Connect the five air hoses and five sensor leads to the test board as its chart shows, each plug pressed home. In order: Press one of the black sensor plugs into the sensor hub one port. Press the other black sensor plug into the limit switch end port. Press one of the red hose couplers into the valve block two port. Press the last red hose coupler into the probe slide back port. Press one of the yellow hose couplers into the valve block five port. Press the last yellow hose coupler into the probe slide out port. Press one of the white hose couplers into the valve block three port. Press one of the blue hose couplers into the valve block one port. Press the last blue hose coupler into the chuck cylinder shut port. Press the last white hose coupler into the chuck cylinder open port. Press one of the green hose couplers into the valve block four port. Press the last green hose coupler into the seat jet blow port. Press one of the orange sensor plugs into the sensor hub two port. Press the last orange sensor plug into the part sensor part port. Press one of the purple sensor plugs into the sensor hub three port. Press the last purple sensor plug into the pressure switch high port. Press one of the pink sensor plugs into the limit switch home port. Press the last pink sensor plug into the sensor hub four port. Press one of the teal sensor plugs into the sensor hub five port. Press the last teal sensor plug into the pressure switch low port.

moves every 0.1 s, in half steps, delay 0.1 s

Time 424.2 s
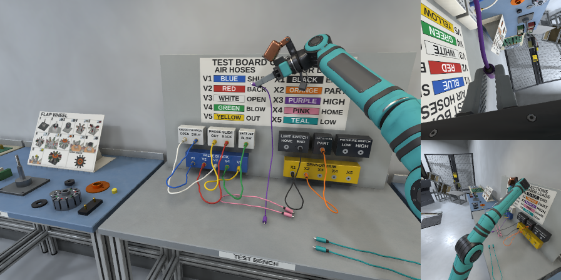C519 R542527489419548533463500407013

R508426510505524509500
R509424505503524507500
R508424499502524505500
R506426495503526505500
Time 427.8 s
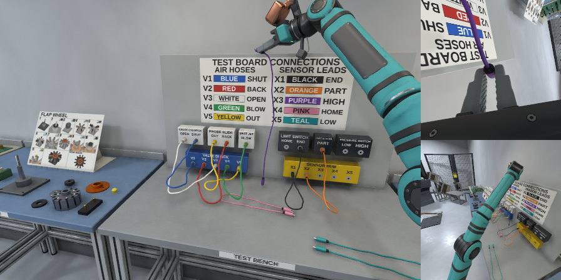C519 R543498488432541561433500426013

hold
hold
hold
hold
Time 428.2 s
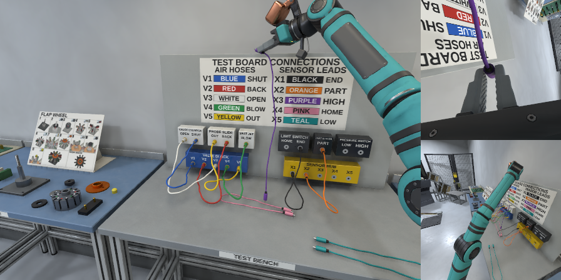C519 R543498488432541561433500426013

hold
hold
hold
hold
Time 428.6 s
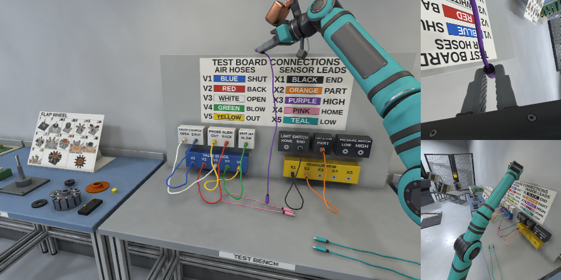C519 R543498488432541561433500426013

hold
hold
hold
hold
